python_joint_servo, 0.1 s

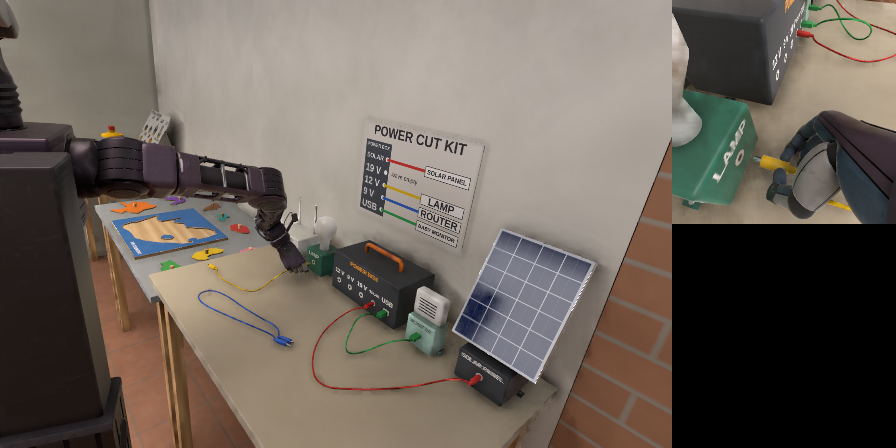R joints 54 70 -94 66 -120 68 15, 355 -604 32, 38 -46 -80, -92 -23 -31, 2, tips 15 27 91, 15 47 91, 6 37 54, -8 36 48, -18 35 44. Torso joints 784. Base. Camera -705 -284 639, 86 -34 -37, -34 -94 8
arm.servo_j([0.943, 1.217, -1.643, 1.155, -2.099, 1.196, 0.268])
arm.gripper.move(0.002)
arm.move_thumb(0.015, 0.027, 0.091)
arm.move_index(0.015, 0.047, 0.091)
arm.move_middle(0.006, 0.037, 0.054)
arm.move_ring(-0.008, 0.036, 0.048)
arm.move_little(-0.018, 0.035, 0.044)
torso.move(0.784)
base.move(0.000, 0.000, 0.000)

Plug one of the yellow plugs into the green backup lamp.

arm.servo_j([0.943, 1.214, -1.642, 1.132, -2.101, 1.174, 0.230])
arm.gripper.move(0.000)
arm.move_thumb(0.015, 0.030, 0.089)
arm.move_index(0.016, 0.044, 0.089)
arm.move_middle(0.005, 0.037, 0.056)
arm.move_ring(-0.008, 0.035, 0.049)
arm.move_little(-0.018, 0.034, 0.045)
